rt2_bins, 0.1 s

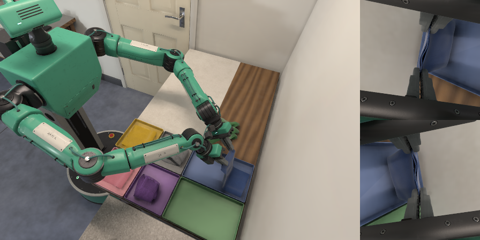R 874 7 174, 69 18 -70, 71 1 70, 4. L 874 94 173, 69 -16 -70, -71 -1 -70, 3. Base. Camera 881 -453 1013, -26 55 -79, 90 43 0

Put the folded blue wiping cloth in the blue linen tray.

0 122 128 123 128 130 128 255 123 128 123 128 130 128 248 128 128 128
